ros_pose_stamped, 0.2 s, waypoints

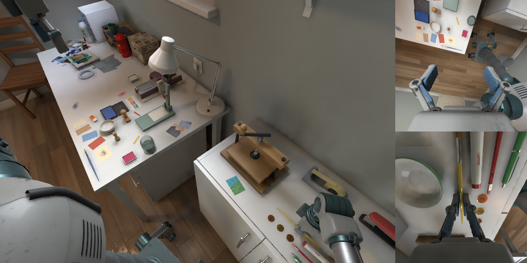R 508 -388 15, 0 0 -100, -98 18 0, 7. L 317 398 506, 0 0 -100, 0 -100 0, 96. Base. Camera 186 -251 752, 45 44 -78, 65 -76 -5
right_pose: {position: {x: 0.5079, y: -0.3877, z: 0.0150}, orientation: {x: -0.640, y: 0.769, z: 0.001, w: 0.001}}
right_gripper: {position: 0.0067}
left_pose: {position: {x: 0.3173, y: 0.3980, z: 0.5063}, orientation: {x: 1.000, y: 0.000, z: -0.001, w: 0.001}}
left_gripper: {position: 0.0960}
base: {forward: 0.0000, left: 0.0000, turn_left: 0.000}

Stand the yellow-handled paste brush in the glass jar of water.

right_pose: {position: {x: 0.5078, y: -0.3876, z: 0.0280}, orientation: {x: -0.641, y: 0.768, z: 0.002, w: -0.001}}
right_gripper: {position: 0.0000}
left_pose: {position: {x: 0.3171, y: 0.3985, z: 0.5062}, orientation: {x: 1.000, y: 0.000, z: 0.000, w: 0.000}}
base: {forward: 0.0000, left: -0.0005, turn_left: 0.000}
